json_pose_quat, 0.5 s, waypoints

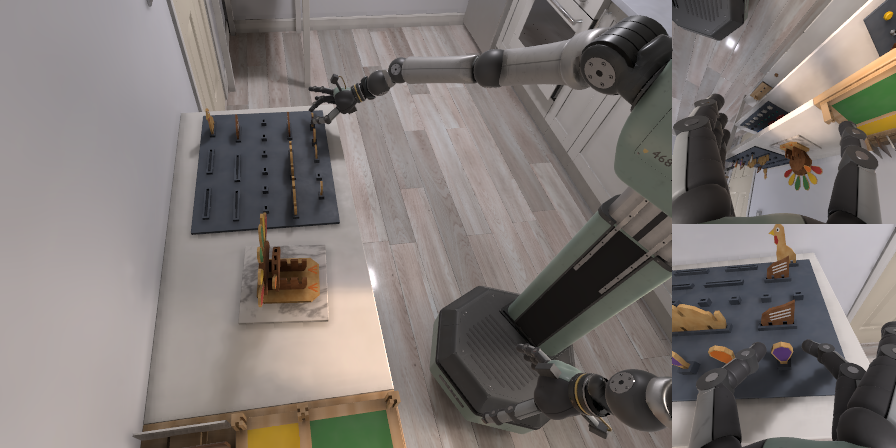R 364 -879 70, 80 -37 -47, -42 -91 0, 41, tips 0 -30 145, 23 102 129, 0 29 146, -23 103 129. L 504 83 184, 10 -41 -91, 97 24 0, 126, tips 0 76 145, 23 -74 147, 0 -74 147, -23 -74 147. Base. Camera 909 57 954, -34 -48 -81, -85 53 4
{"right": {"position": [0.364, -0.879, 0.070], "rotation": [0.112, 0.838, -0.182, 0.503], "gripper": 0.041, "thumb": [0.000, -0.030, 0.145], "index": [0.023, 0.102, 0.129], "middle": [0.000, 0.029, 0.146], "ring": [-0.023, 0.103, 0.129]}, "left": {"position": [0.504, 0.083, 0.184], "rotation": [0.171, 0.601, 0.769, -0.134], "gripper": 0.126, "thumb": [0.000, 0.076, 0.145], "index": [0.023, -0.074, 0.147], "middle": [0.000, -0.074, 0.147], "ring": [-0.023, -0.074, 0.147]}, "base": [0.000, 0.000, 0.000]}

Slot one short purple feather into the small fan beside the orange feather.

{"right": {"position": [0.365, -0.877, 0.072], "gripper": 0.021, "thumb": [0.000, -0.021, 0.145], "middle": [0.000, 0.020, 0.147], "ring": [-0.023, 0.102, 0.129]}}
